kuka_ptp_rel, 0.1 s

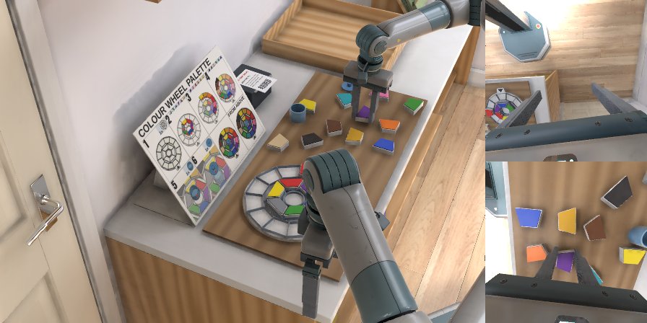R joints 71 65 -81 114 -101 86 -33, 520 -380 43, 0 0 -100, 99 -14 0, 41. L joints 117 78 -85 122 -68 113 -132, 404 446 334, 0 0 -100, 0 100 0, 128. Torso joints 659. Base. Camera 236 1160 1302, 29 -67 -68, -93 -38 -3

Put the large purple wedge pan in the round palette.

R: PTP_REL {A1 0.58, A2 -0.56, A3 0.57, A4 0.53, A5 0.57, A6 1.04, A7 4.03}
R: GRIP(31.5)
